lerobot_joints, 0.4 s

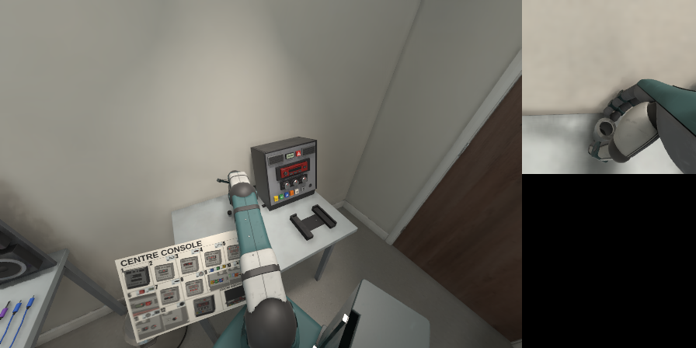R joints 36 71 50 24 29, 703 -426 38, 19 23 -96, 52 -85 -10, 47, tips 15 16 124, 21 78 125, 4 78 125. Torso joints 600. Base. Head -50 36. Camera -3 106 808, 52 -62 -58, -77 -64 0
{"j1.pos": 35.8, "j2.pos": 71.5, "j3.pos": 49.6, "j4.pos": 24.4, "j5.pos": 29.0, "grip.pos": 49, "thumb_x.pos": 15.2, "thumb_y.pos": 15.7, "thumb_z.pos": 124.1, "index_x.pos": 21.0, "index_y.pos": 77.9, "index_z.pos": 125.1, "middle_x.pos": 4.3, "middle_y.pos": 77.9, "middle_z.pos": 125.0, "t1.pos": 599.8, "forward.pos": 0.0, "left.pos": 0.0, "turn_left.pos": 0.0, "pan.pos": -50.0, "tilt.pos": 35.6}

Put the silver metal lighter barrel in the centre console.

{"j1.pos": 35.7, "j2.pos": 71.4, "j3.pos": 49.7, "j4.pos": 24.4, "j5.pos": 29.0, "grip.pos": 13, "thumb_x.pos": 15.2, "thumb_y.pos": 27.7, "thumb_z.pos": 124.2, "index_x.pos": 21.0, "index_y.pos": 66.2, "index_z.pos": 125.3, "middle_x.pos": 4.3, "middle_y.pos": 66.9, "middle_z.pos": 125.2, "t1.pos": 599.8, "forward.pos": 0.0, "left.pos": 0.0, "turn_left.pos": 0.0, "pan.pos": -50.1, "tilt.pos": 35.6}
